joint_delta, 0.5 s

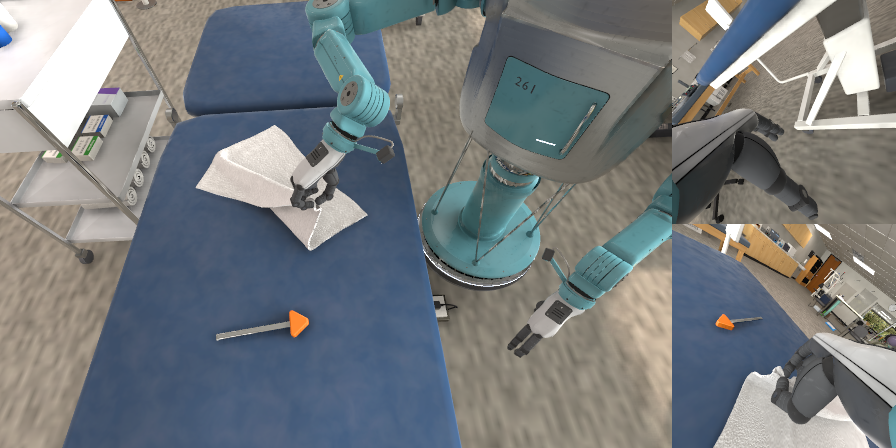R joints 88 44 -80 106 37 -82 86, 623 -214 853, 13 5 -99, 93 -36 10, 0, tips 18 40 105, 19 56 108, 6 45 63. L joints -2 19 -8 110 6 -56 17, 429 260 585, -1 0 -100, -100 0 1, 96, tips 15 12 123, 21 -106 124, 4 -106 125. Torso joints 190. Camera 860 104 1402, -36 -39 -85, -68 73 -5

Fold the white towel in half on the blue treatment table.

R469546453626492518476500t500505498i501494496m500500500 L500500500503500498500500 T499
